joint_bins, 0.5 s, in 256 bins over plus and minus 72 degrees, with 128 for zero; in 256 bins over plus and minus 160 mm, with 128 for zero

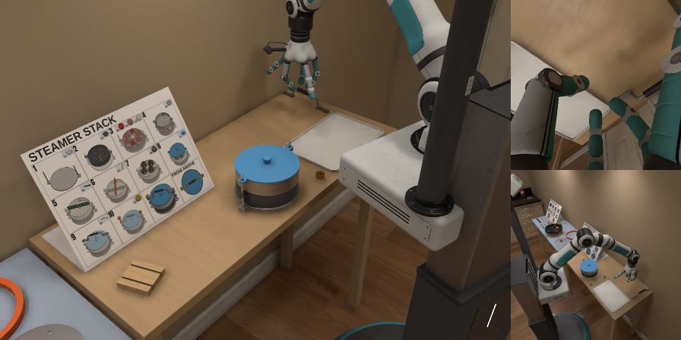R joints 6 42 84 0 54 82, 670 -65 1015, -1 1 -100, 2 -100 -1, 38, tips 0 -27 147, 113 -36 129, 15 21 147, -16 22 146, -111 -36 131. Torso joints 774. Base. Camera -522 874 1763, 68 -44 -58, -55 -83 -2

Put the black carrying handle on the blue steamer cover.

138 156 88 128 139 106 61 128 128 128 128 128 128 128 128 128 128 128 128 128 128 128 128 128 128 128
